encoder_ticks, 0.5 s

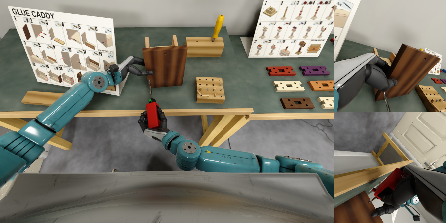R joints 25 23 -80 109 -42 -40 -36, 389 55 857, 99 13 -8, -15 91 -38, 35, tips 16 22 124, 22 72 125, 5 73 125. L joints 33 31 -41 89 69 -25 43, 561 70 910, 7 -90 -42, -100 -9 1, 11, tips 15 -35 123, 22 -61 126, 5 -61 125. Torso joints 328. Base. Head 0 62. Camera 125 0 1365, 47 0 -88, 0 -100 0
2327,2309,1134,3290,1570,1590,1643,35,16,22,124,22,72,125,5,73,125,2420,2401,1587,3055,2834,1767,2543,11,15,-35,123,22,-61,126,5,-61,125,328,0,0,2048,2048,2755

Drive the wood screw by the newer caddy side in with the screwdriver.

2337,2305,1141,3281,1576,1596,1645,20,21,62,108,21,45,116,4,57,120,2417,2402,1585,3062,2832,1763,2546,0,22,-76,99,19,-28,108,5,-44,117,328,0,0,2048,2049,2754
